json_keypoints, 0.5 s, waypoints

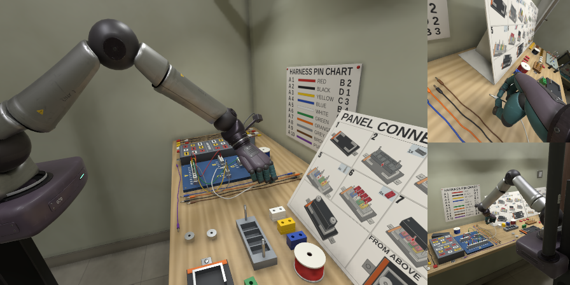R 702 11 53, 23 2 -97, 27 -96 4, 0, tips 18 38 106, 19 53 108, 6 45 63, -10 43 56, -22 42 51. Base. Camera 482 -495 405, 13 93 -35, 98 -18 -12
{"arm": {"points": [674.5, 8.1, 170.3, 698.9, 20.2, 53.0, 704.3, 0.9, 53.8], "thumb": [17.7, 37.6, 105.8], "index": [18.9, 53.5, 107.9], "middle": [6.4, 44.9, 63.2], "ring": [-9.7, 42.8, 56.0], "little": [-21.9, 41.8, 50.8]}, "base": [0.0, 0.0, 0.000]}

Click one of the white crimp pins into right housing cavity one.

{"arm": {"points": [640.8, 55.3, 247.6, 659.5, 48.1, 128.9, 671.4, 32.7, 133.4], "thumb": [18.0, 44.6, 102.3], "index": [20.4, 46.2, 103.3], "middle": [6.3, 44.2, 64.8], "ring": [-9.8, 43.0, 55.8], "little": [-21.4, 41.4, 51.3]}}
